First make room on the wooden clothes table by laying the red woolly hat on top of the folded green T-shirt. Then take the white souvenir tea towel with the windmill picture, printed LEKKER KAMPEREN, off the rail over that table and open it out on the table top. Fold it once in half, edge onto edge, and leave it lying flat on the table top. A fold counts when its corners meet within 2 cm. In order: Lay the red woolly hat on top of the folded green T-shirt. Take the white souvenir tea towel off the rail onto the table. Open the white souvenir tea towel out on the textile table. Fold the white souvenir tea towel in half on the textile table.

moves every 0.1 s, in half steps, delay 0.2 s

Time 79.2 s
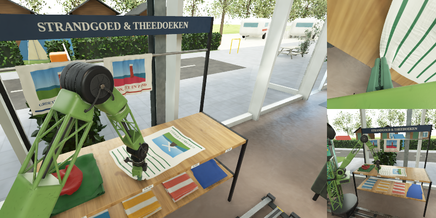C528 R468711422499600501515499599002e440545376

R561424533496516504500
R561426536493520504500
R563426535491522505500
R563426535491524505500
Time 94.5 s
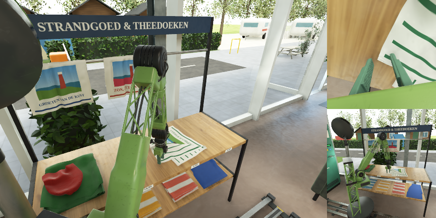C528 R496714461501600502537498593044e487539429

hold
hold
hold
hold
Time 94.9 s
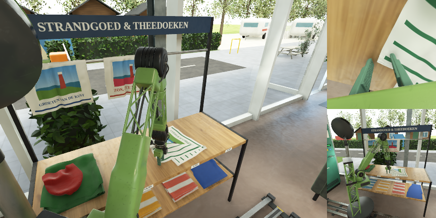C528 R496717461501600502537498593043e488541432

R505510514500500500460
R510514529500500500460
R510516529500500500460
R507514516500500500469
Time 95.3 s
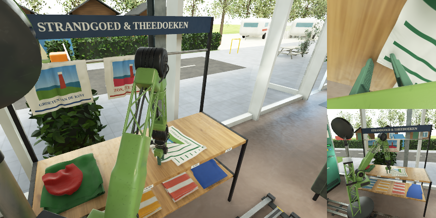C528 R497717463501600502536498593039e488542433

hold
hold
hold
hold
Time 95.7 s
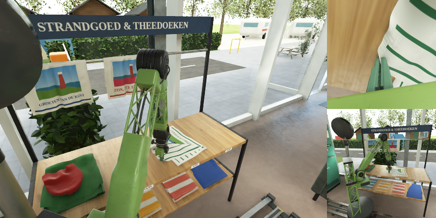C528 R498718466501600502537497593002e489544435

hold
R511482503
R524458508499500501500
R533438518496500501500
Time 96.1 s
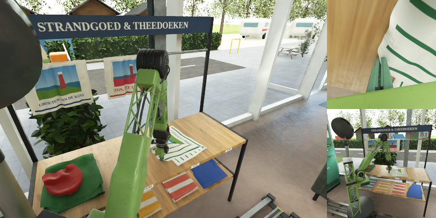C528 R498718466501600502536497593002e489544435

R540430531493500501500
R542430545491500503500
R542436559490500504500
R539446571489500505500
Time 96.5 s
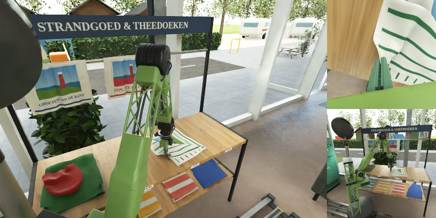C528 R506704471500600499537501593002e491537426

R536454579490500504500
R533462585490500504500
R530468587490500504500
R528476591491500503500
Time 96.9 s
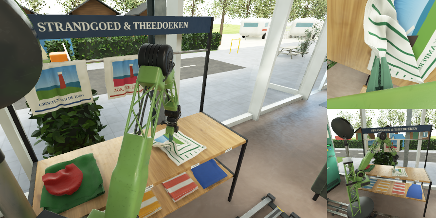C528 R514693487497599491536510593002e493537425

R524482593491498503500
R521490595490498504500
R519494597491500505500
R517502597491500505500
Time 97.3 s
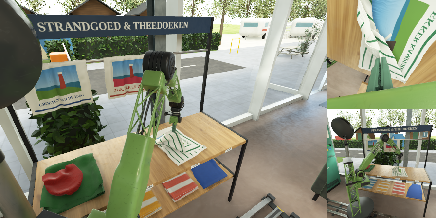C528 R520687507494598483535518592002e496546435

R512508595490500504500
R508516596491500503500
R505520596491500503500
R503524588491500503500
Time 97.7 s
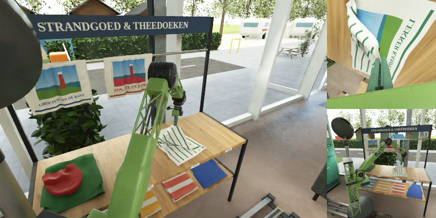C528 R523688528491596475535526590002e500560450

R500530579491500503500
R498526562494500503500
R497520544497500503500
R498508521499500501500
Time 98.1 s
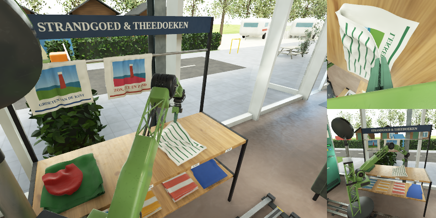C528 R524693547489594469534533588002e501579466

hold
R500500500
hold
hold
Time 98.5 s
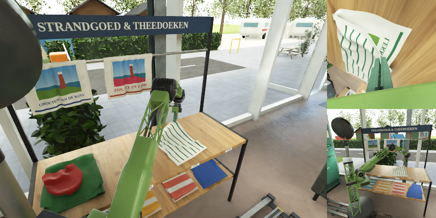C528 R523694551488594468534534588002e502587470

hold
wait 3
R498514516497500503500
R498528532494498503500
R496542539
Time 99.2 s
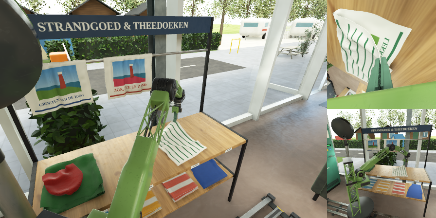C528 R523694551488594468534534588002e502587470

R493540537497500500500
R492540532
R488544528
R485542522
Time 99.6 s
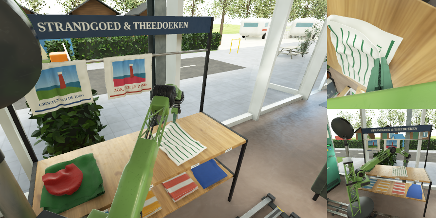C528 R522703560487593465533537587002e502599478

R482542519
R483540514
R484532512
R491518508
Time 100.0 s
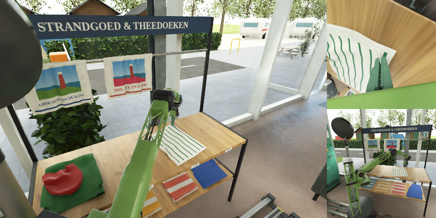C528 R519712564487593465533537587002e500609483

hold
R501500499
hold
hold
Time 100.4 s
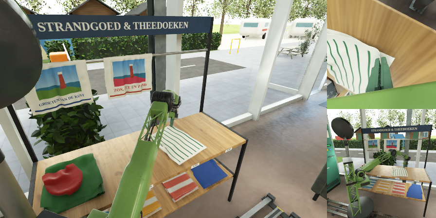C528 R517715566487593465533537587002e499612484

R509500495
R514500492
R511500495
hold
hold
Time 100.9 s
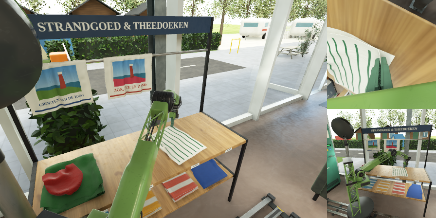C528 R519716565487593465533537587002e500611484

hold
R501494501500500500532
R501488504
R504486513
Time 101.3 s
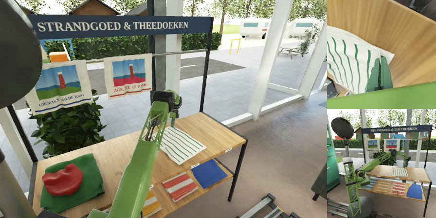C528 R519716565487593465533537587002e501611484

R508488520
R512488527
R513478532
R509460524
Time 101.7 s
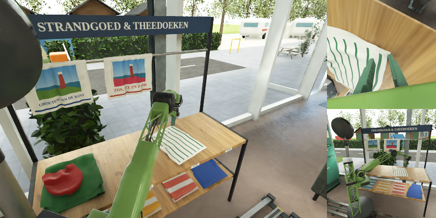C528 R521713568487593465533537587034e501613485

R502442511
R500432503
R500440500
R500466500
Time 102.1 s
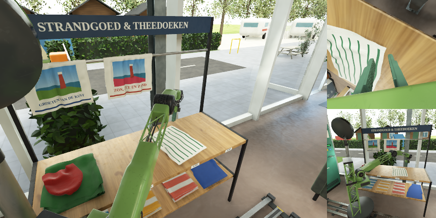C528 R522702572487593465533537587034e502617486

R500488500
hold
hold
R511490482501504499540
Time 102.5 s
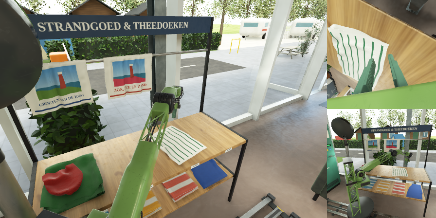C528 R522696572487593465533537587034e501614485

R523480460503510497540
R532466437506514495540
R538464429507518493540
R544458421509520495540
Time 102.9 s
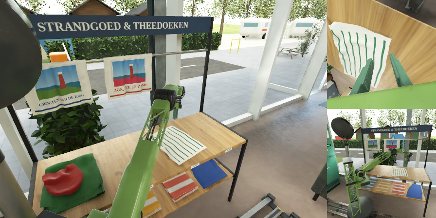C528 R526693566487594467538535586049e503607481

R545458419507520493535
R545458419507518493500
R542456419507518493500
R545456417507520493500
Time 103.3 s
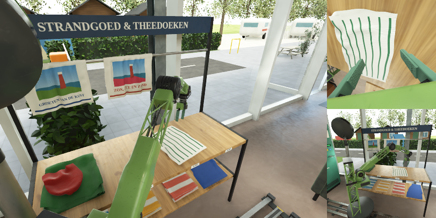C528 R535685549488596475552528581104e507582466

R545458419507520493500
R545458419507518493500
R545458419507518493500
R544458418506520492500
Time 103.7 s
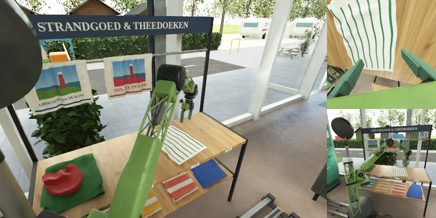C528 R545675531489598483564520574104e511563449

R544458418506520492500
R545458419507518493500
R547456418507518493500
R547458418507520493500
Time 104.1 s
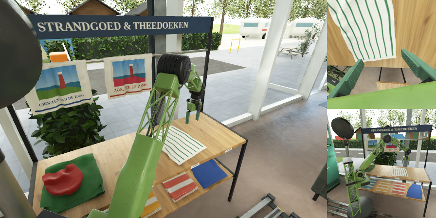C528 R554666513493599490576512564104e512549432

R545460419507520493500
R544460424506518495500
R538462432504516493500
R532472446503512494500
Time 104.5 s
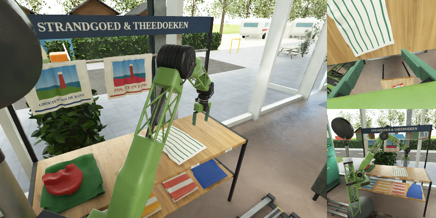C528 R565657495497600497585504553104e513537415

R521480458503510497500
R511490479
hold
hold
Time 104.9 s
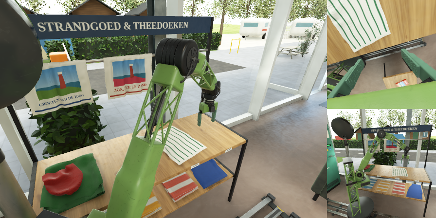C528 R571651484500600500589500545104e513530403

hold
hold
hold
hold
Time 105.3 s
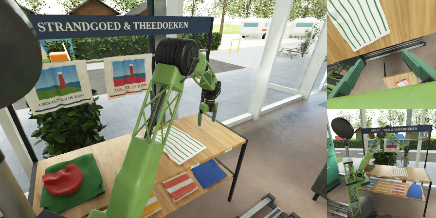C528 R571651484500600500589500545104e513530403

hold
hold
hold
hold
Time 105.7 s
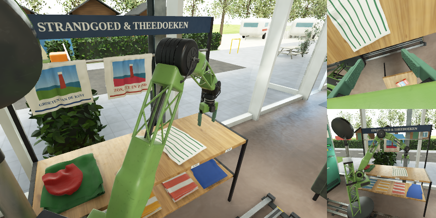C528 R571651484500600500589500545104e513530403

hold
hold
hold
hold
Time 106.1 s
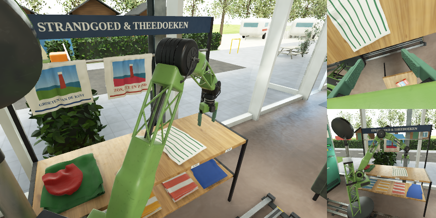C528 R571651484500600500589500545104e513530403

done
